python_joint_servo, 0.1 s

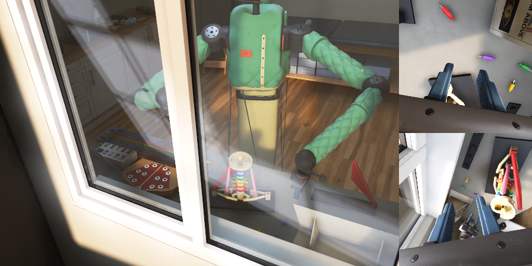R joints 50 44 -37 104 76 -86 115, 828 -234 1196, 25 45 -85, -90 -22 -38, 34. L joints 78 42 -100 85 91 -74 -72, 833 265 940, -13 -7 -99, 91 -40 -10, 38. Torso joints 859. Base. Camera 2169 186 2097, -82 -22 -53, -22 97 -7
right.servo_j([0.874, 0.771, -0.647, 1.823, 1.323, -1.506, 2.010])
right.gripper.move(0.034)
left.servo_j([1.364, 0.742, -1.739, 1.475, 1.584, -1.297, -1.257])
left.gripper.move(0.038)
torso.move(0.859)
base.move(0.000, 0.000, 0.000)

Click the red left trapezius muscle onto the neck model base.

right.servo_j([0.874, 0.770, -0.648, 1.822, 1.322, -1.506, 2.010])
left.servo_j([1.335, 0.846, -1.705, 1.488, 1.607, -1.256, -1.503])
